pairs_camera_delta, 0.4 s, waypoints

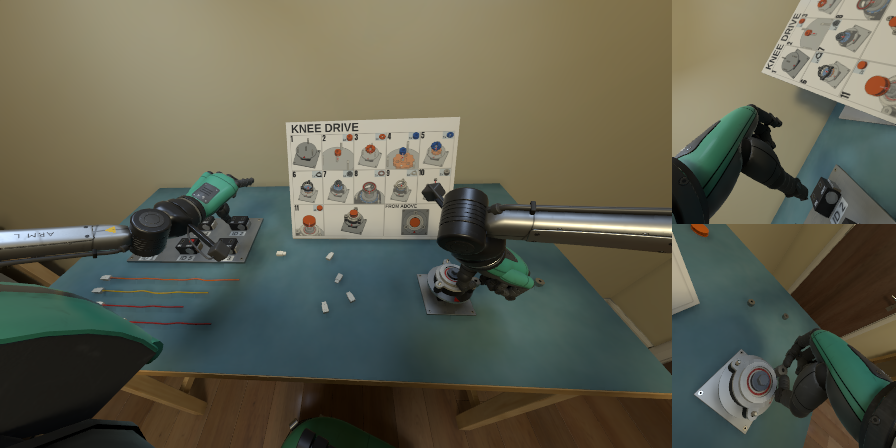R 263 118 420, 5 75 67, 99 -13 8, 4, tips 15 33 107, 19 59 107, 6 45 63, -10 43 56, -22 42 51. L -238 -62 555, -3 4 100, -48 88 -5, 69, tips 15 12 123, 15 -101 125, 7 -43 75, -10 -40 66, -21 -39 60. Base. Head 22 36. Camera 451, -5 -74 -68

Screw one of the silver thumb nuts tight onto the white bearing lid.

R: position x=+0 y=-1 z=+1 rotation rx=+0.3 ry=+0.3 rz=+0.1 grip=-4 thumb thumb_x=+3 thumb_y=+4 thumb_z=-2 index index_x=+1 index_y=-5 index_z=-2 middle middle_x=+0 middle_y=+0 middle_z=+0 ring ring_x=+0 ring_y=+1 ring_z=-1 little little_x=+1 little_y=-1 little_z=+0 | L: position x=+0 y=+0 z=+1 rotation rx=-0.1 ry=+0.0 rz=+0.0 grip=+1 thumb thumb_x=+0 thumb_y=+0 thumb_z=+0 index index_x=+0 index_y=-4 index_z=-1 middle middle_x=+0 middle_y=+0 middle_z=+0 ring ring_x=+0 ring_y=+0 ring_z=-1 little little_x=+0 little_y=+0 little_z=+0 | base forward=+0 left=+0 turn_left=+0.0
